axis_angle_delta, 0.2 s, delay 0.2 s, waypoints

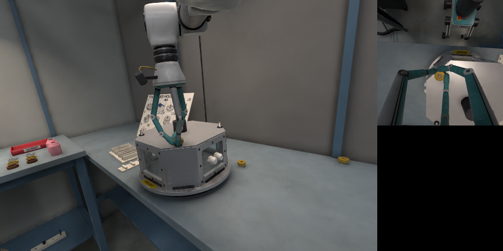R 455 -223 175, 0 -1 -100, 45 89 -1, 19, tips 0 -16 197, 11 -9 195, 7 16 194. Base. Camera 170 -572 328, 67 70 -25, 70 -71 -10

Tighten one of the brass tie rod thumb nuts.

position: 0.5 0.1 1.2; rotation: 0.68 -0.58 0.45 0.5; gripper: 5.1; thumb: 0.0 -1.4 0.2; index: 1.8 2.2 0.4; middle: -3.4 0.2 0.6
base: 0.0 0.0 -0.1
